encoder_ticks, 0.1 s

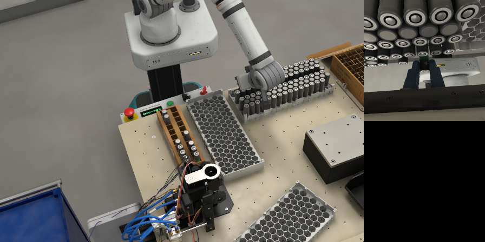R joints -24 44 88 11 92 12, 458 226 82, -70 -10 -71, 14 -99 0, 17. Torso joints 430. Camera 1484 -107 1144, -65 6 -76, 21 97 -9
1773,2553,3045,2176,3091,2185,17,430

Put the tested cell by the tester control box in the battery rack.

1773,2556,3044,2176,3089,2185,0,430
